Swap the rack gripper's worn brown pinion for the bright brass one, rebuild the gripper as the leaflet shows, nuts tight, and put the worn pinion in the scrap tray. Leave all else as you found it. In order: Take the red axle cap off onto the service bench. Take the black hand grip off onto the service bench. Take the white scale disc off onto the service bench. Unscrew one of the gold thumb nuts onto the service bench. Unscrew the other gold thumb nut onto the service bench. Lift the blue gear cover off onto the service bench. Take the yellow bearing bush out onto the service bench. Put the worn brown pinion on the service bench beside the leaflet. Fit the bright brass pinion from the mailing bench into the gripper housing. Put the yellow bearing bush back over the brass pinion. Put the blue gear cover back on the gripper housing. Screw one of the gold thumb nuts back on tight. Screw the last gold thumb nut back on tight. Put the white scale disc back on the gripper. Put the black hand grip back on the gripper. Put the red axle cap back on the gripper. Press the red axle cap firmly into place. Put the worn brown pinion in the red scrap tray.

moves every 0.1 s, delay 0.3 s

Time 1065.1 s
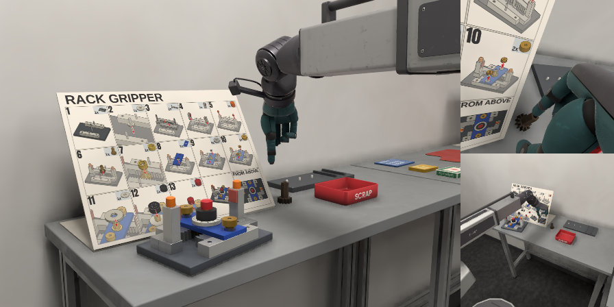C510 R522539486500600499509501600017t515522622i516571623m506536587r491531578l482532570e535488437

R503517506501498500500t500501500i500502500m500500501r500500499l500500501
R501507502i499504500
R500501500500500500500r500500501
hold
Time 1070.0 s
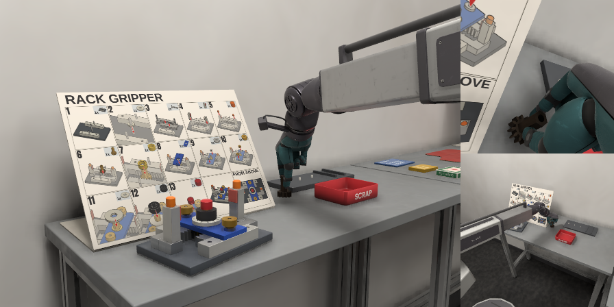C510 R530557498500600500492500600000t515538621i517562622m507533570r492529564l483531556e546503448

R500500500
hold
R503495500
R508488501500501500500
R520485504501503500500
R534488508501506500500
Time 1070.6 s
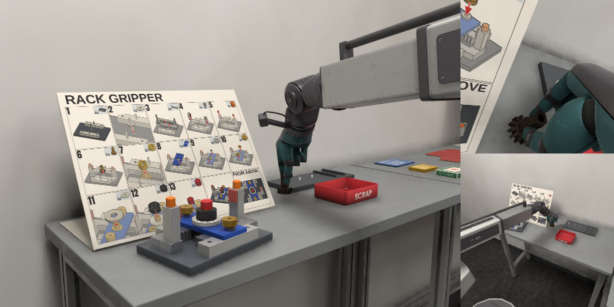C510 R530555498500600500492500600000t515538621i517562622m507533570r492529564l483531556e546502448

R544492510501508500500
R548494511501509500500
R549495510501509500500
R550496509501509500500
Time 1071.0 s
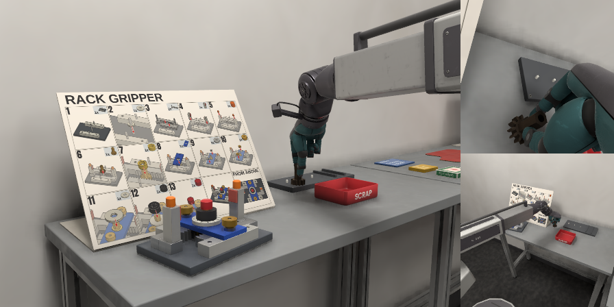C510 R538550500500600501496499600000t515538621i517562622m507533570r492529564l483531556e552498449

R546498508501508500500
R536499506501506499500
R522500503500504499500
R509500501
